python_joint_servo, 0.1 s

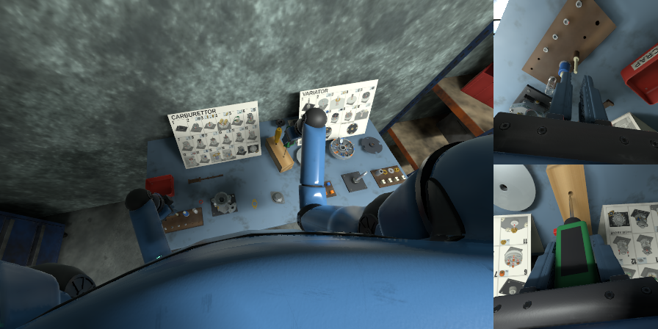R joints 14 8 108 8 -99 -21, 533 -298 234, 33 7 -94, -17 99 1, 46. L joints 16 -15 113 8 -97 -74, 351 261 119, 7 -12 -99, 86 51 0, 15. Torso joints 845. Base. Camera 93 -13 931, 45 -9 -89, -20 -98 0
right.servo_j([0.250, 0.147, 1.888, 0.148, -1.720, -0.373])
right.gripper.move(0.046)
left.servo_j([0.275, -0.254, 1.980, 0.136, -1.684, -1.292])
left.gripper.move(0.015)
torso.move(0.845)
base.move(0.000, 0.000, 0.000)

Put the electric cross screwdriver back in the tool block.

right.servo_j([0.247, 0.142, 1.887, 0.148, -1.712, -0.374])
right.gripper.move(0.032)
left.servo_j([0.276, -0.255, 1.980, 0.137, -1.684, -1.293])
